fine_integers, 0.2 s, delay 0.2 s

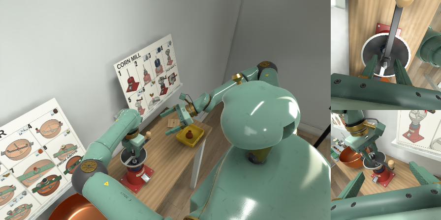R 454 -152 297, 54 70 -47, 79 -61 0, 109. L 502 18 211, 0 2 -100, -99 -11 0, 40. Base. Camera 32 344 954, 49 -57 -66, -76 -65 0
45424,-15174,29737,-21190,-10347,-12764,10857,50184,1794,21143,-23322,20784,199,4001,0,0,0

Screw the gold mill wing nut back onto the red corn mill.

45429,-15201,29722,-21190,-10344,-12763,10857,50161,1850,21928,-23320,20785,205,4001,-5,11,3
